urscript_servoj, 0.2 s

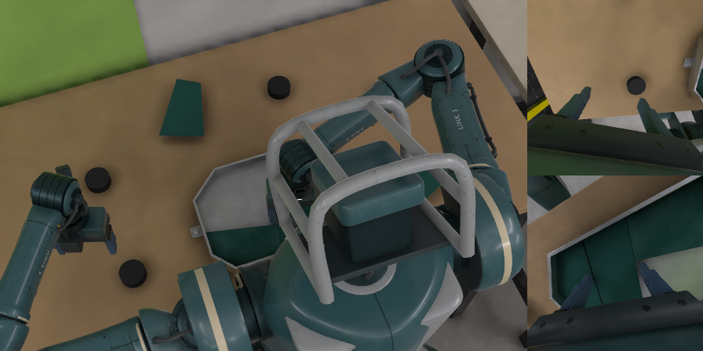R joints 91 17 -105 121 -96 77 -62, 298 -11 30, 0 0 -100, 22 97 0, 81. L joints 111 93 -103 127 -86 96 15, 313 389 131, 0 0 -100, -32 -95 0, 83. Torso joints 382. Base. Camera -300 235 1329, 47 -14 -87, -32 -95 -2
servoj([1.5930, 0.2888, -1.8289, 2.1048, -1.6793, 1.3412, -1.0901]) # right
rq_move(68) # right
servoj([1.9325, 1.6232, -1.8035, 2.2104, -1.5082, 1.6840, 0.2632]) # left
rq_move(63) # left
set_torso([0.382])
set_base([0.000, 0.000, 0.0000])

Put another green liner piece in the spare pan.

servoj([1.6236, 0.3065, -1.7955, 2.1246, -1.6358, 1.3641, -1.0877]) # right
